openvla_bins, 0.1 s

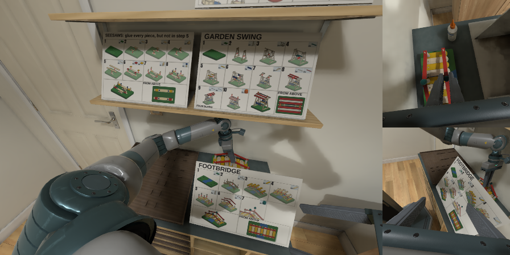R 272 248 333, -53 30 79, 66 -44 61, 113. L 241 184 792, 35 80 48, -22 57 -79, 14. Base. Head 42 36. Camera 741, 0 -81 -59

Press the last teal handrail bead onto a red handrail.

128 128 128 128 128 128 224 128 129 128 128 128 128 9 128 128 128 128 128
